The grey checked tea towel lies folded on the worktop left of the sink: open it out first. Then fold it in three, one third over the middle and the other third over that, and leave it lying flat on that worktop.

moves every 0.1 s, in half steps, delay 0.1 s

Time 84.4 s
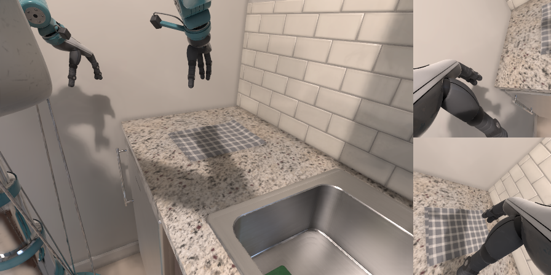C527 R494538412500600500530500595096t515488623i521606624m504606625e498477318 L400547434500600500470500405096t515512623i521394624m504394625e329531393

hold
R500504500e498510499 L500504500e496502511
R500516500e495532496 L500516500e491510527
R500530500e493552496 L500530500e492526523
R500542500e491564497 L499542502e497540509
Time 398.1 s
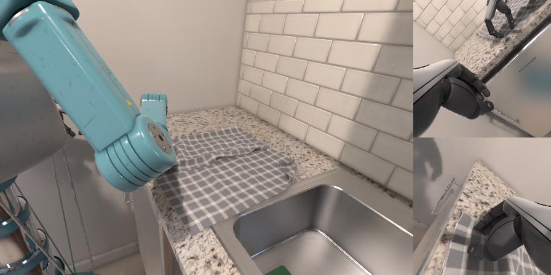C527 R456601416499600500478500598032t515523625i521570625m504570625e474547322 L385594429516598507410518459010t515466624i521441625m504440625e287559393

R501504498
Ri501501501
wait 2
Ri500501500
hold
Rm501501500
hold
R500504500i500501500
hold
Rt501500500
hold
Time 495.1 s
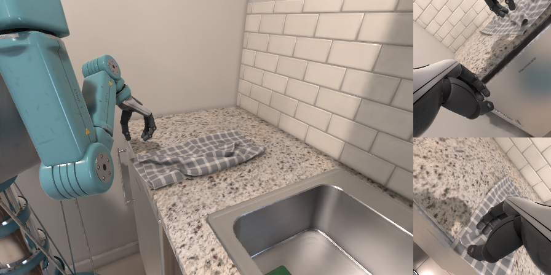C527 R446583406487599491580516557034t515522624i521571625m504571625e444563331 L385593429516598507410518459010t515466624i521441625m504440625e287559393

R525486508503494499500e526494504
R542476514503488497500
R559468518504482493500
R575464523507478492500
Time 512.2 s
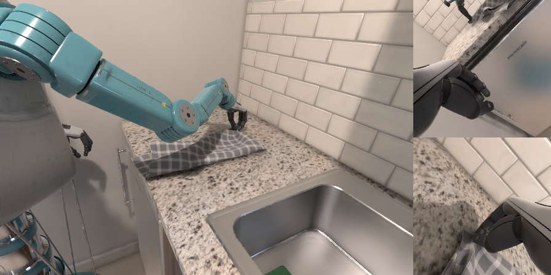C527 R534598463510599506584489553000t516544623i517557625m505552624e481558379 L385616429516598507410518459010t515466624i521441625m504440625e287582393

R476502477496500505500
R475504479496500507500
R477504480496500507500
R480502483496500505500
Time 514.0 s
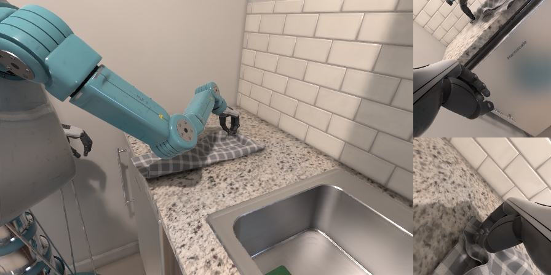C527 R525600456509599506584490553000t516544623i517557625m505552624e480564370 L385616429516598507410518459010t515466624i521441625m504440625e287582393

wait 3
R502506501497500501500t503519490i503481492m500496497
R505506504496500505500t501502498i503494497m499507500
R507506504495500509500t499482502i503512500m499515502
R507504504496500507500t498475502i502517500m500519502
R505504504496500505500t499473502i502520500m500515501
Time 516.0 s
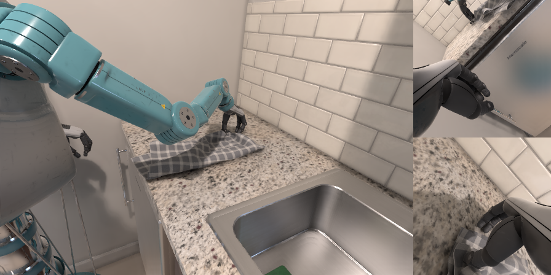C527 R529601458500600500584500554052t515509624i522576625m504575625e481558378 L384616429516598507410518459010t515466624i521441625m504440625e287582393

Rt500511500
Rt501510500
Rt501509500
Rt501508500
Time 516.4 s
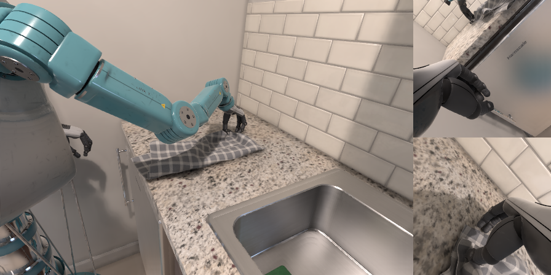C527 R529600459499600500584501554045t514516625i522576625m504575625e481558378 L384616429516598507410518459010t515466624i521441625m504440625e287582393

hold
Rt501505499
hold
R503508499501500496500t501503499
R501504498505500491500
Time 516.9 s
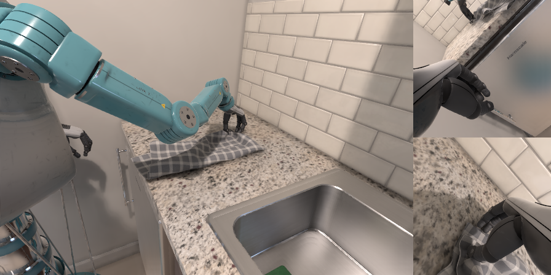C527 R529600459499600500584501554040t515521624i522576625m504575625e481558378 L384616429516598507410518459010t515466624i521441625m504440625e287582393

R499502497506500487500t501501500
R501502498505500491500
Rt501500500
Rt501499500
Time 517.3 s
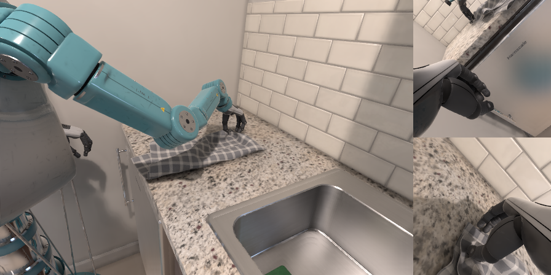C527 R529600459505600503584494554040t515521624i522576625m504575625e481560375 L385616429516598507410518459010t515466624i521441625m504440625e287582393

hold
Rt500503500i500497500m500496500
Ri500496500m500495500
Ri500496500
Rt500503500i500496500m500495500
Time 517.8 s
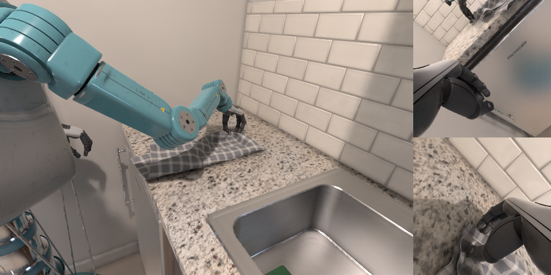C527 R529600459505600504584493554036t515522624i521573625m504572625e481560375 L385616429516598507410518459010t515466624i521441625m504440625e287582393

Rt500503500i500496500m500495500
Ri500496500m500495500
R502502501t500503500i500496500m500495500
Rt500504500i500496500m500495500
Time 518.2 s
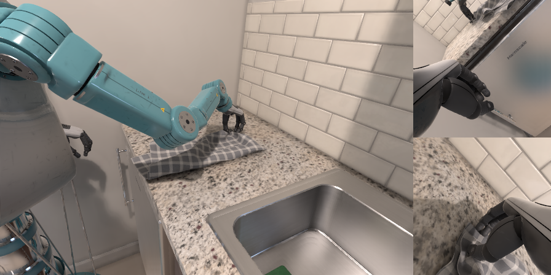C527 R529600459505600504584493554029t515523624i521568625m504566625e481560375 L385616429516598507410518459010t515466624i521441625m504440625e287582393

R500504500i500496500m500495500
Rt500504500i500496500m500495500
Rt500504500i500496500m500494500
Rt500505500i500495500m500494499
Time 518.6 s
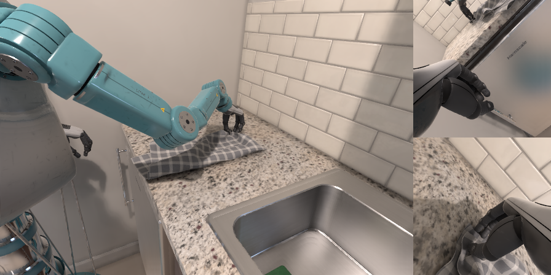C527 R530600459506600504584493554022t515526624i521564625m504561626e481560375 L385616429516598507410518459010t515466624i521441625m504440625e287582393

R501502498t500505500i500495500m500494499
Rt500505500i500495500m500494500
Rt500505500i500495500m500495500
Rt500506500i500495500m500495500
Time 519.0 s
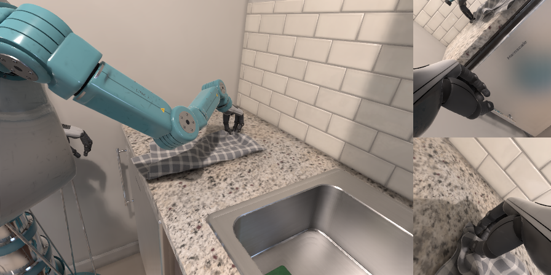C527 R529600458505600504584493554011t515530625i521558625m504554626e481561375 L385616429516598507410518459010t515466624i521441625m504440625e287582393

Rt500506500i500495500m500494500
Rt500506500i500494500m500494500
Rt500507499i500494499
Rt500507499i500493498
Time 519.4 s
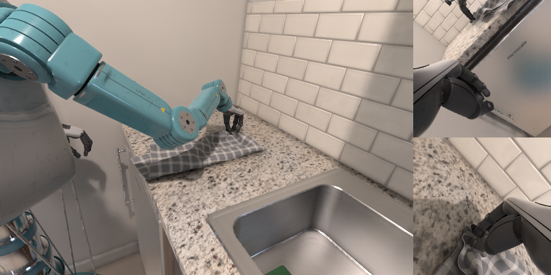C527 R530600458506600504584493554001t515535625i522553626m504548626e481561375 L385616429516598507410518459010t515466624i521441625m504440625e287582393

Rt500505499i499496499
R500502500t501516495i498490496m501495497
Rt503527489i497482492m501491495
Rt504533484i497478489m501489493
Rt504533485
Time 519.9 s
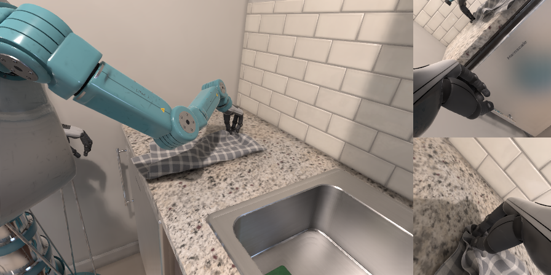C527 R529600458506600504584493554000t515536625i521550625m504547626e481561375 L385616429516598507410518459010t515466624i521441625m504440625e287582393

R502502501t504532485
Ri497481490
hold
hold
R500500500
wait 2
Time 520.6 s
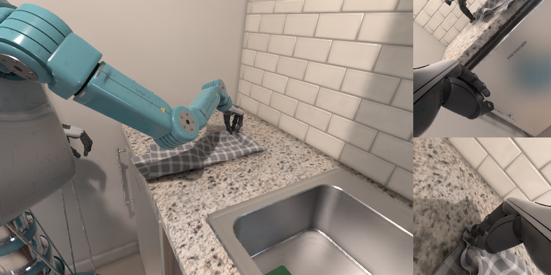C527 R530600458506600504584493554000t515537625i521549625m505547626e481560375 L385616429516598507410518459010t515466624i521441625m504440625e287582393

hold
R500502500
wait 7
R502494501501500498500
R504486501501500496500
R504480501504500495500
R504476501504500495500
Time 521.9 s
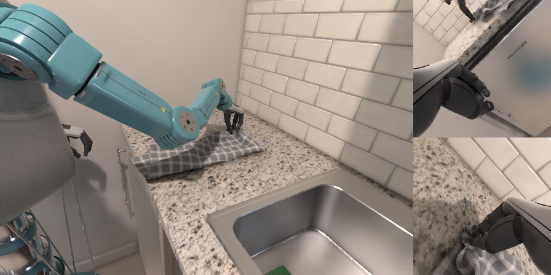C527 R530598459507600504584492554000t515537625i521549625m505547626e481560375 L385616429516598507410518459010t515466624i521441625m504440625e287582393

R502476501
R502480501503500497500
R502488501
hold
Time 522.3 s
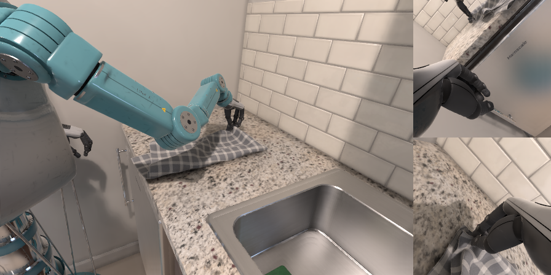C527 R531594459510599506584488553000t515538625i521549625m505547626e482560374 L385616429516598507410518459010t515466624i521441625m504440625e287582393

hold
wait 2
R509500505501500496500
R518502510502500494500
R521502513504500493500
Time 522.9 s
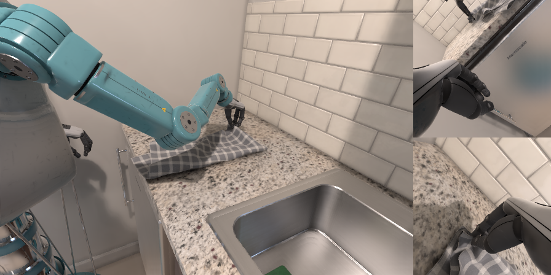C527 R531593459511599507584487553000t515538625i521549625m505547625e482560374 L385616429516598507410518459010t515466624i521441625m504440625e287582393

R521502513504498493500
R521502513505498491500
R523502514505500491500
R521502513504500493500
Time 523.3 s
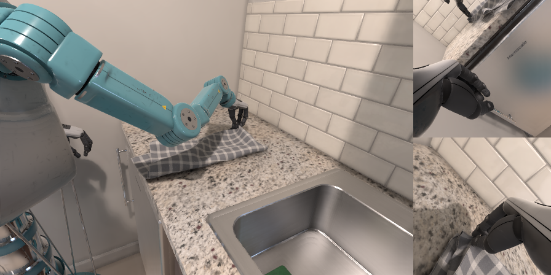C527 R536593462516598510582481554000t515538625i521549625m505547625e482559376 L385616429516598507410518459010t515466624i521441625m504440625e287582393

R519502513504498493500
hold
hold
R500500500
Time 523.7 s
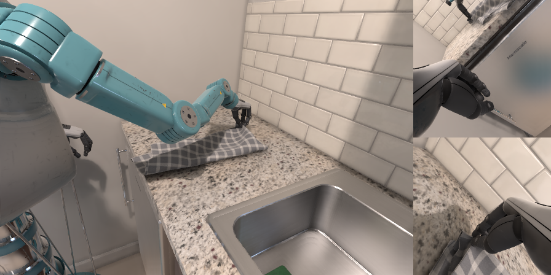C527 R540594464520597513581476554000t515538625i521549625m505547625e482558378 L385616429516598507410518459010t515466624i521441625m504440625e287582393

R502500501
hold
hold
hold
R494492494
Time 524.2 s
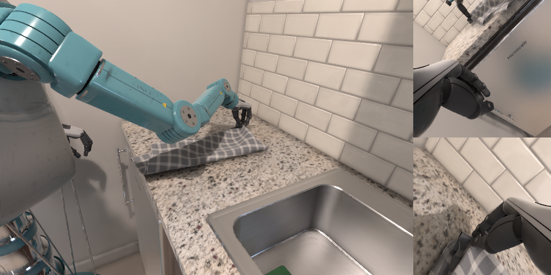C527 R540594465520597513581476554000t515538625i521549625m505547625e482558378 L385616429516598507410518459010t515466624i521441625m504440625e287582393

R485482487
R482474479
R480472477
R482470473
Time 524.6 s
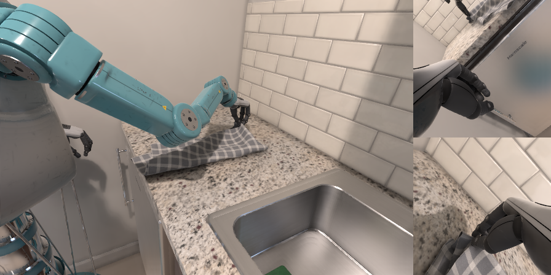C527 R538591463521597513581476554000t515538625i521549625m505547625e483559374 L385616429516598507410518459010t515466624i521441625m504440625e287582393

R484472472499500502500
R489472469499498504500
R492472468
R492472466499498502500
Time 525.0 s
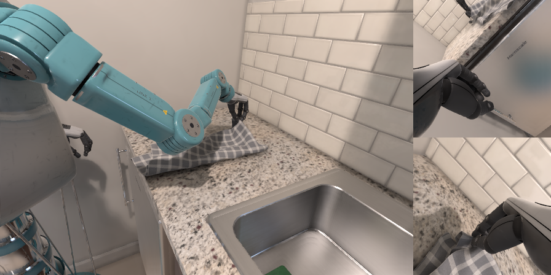C527 R534584456520597513581476554000t515538625i521549625m505547625e485560368 L385616429516598507410518459010t515466624i521441625m504440625e287582393

R494472466499498502500
R494472466
R494474466497498503500
R496476469
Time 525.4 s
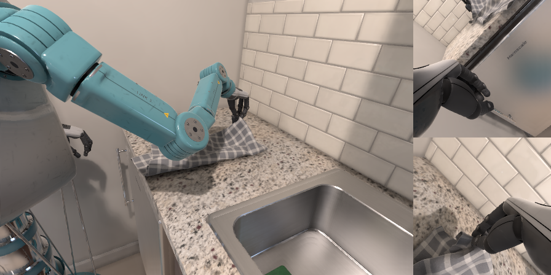C527 R533578449518597513580477555000t515538625i521549625m505547625e487560361 L385616429516598507410518459010t515466624i521441625m504440625e287582393

R496480475499498502500e514488477
R496488486
hold
hold
